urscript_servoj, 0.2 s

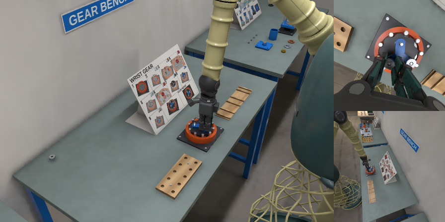R joints 136 -2 14 131 -51 -10 69, 528 -112 87, 0 0 -100, -12 -99 0, 22. Torso joints 737. Base. Camera 455 971 1019, 18 -76 -62, -98 -22 -1
servoj([2.3812, -0.0401, 0.2411, 2.2790, -0.8871, -0.1815, 1.2080])
rq_move(205)
set_torso([0.737])
set_base([0.000, 0.000, 0.0000])

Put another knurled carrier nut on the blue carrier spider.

servoj([2.3840, -0.0533, 0.2327, 2.2785, -0.8194, -0.1698, 1.2750])
rq_move(227)
set_base([0.000, 0.000, -0.0002])
